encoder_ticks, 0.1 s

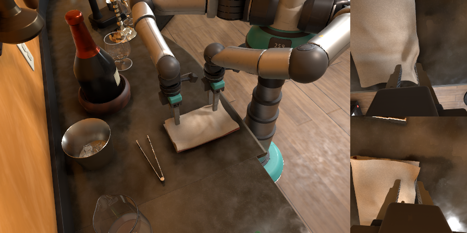R joints 104 75 -121 123 83 -73 92, 313 -281 42, 1 1 -100, -70 -72 -1, 31. L joints 96 -17 -107 100 -88 71 -110, 209 -174 43, 0 -1 -100, -70 -71 0, 27. Torso joints 317. Camera 844 13 773, -56 -31 -77, -39 92 -8
3231,2907,676,3451,2996,1217,3096,31,3135,1860,834,3182,1049,2853,801,27,317

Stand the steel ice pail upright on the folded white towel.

3231,2906,676,3451,2996,1216,3096,34,3135,1859,834,3181,1049,2853,801,32,317
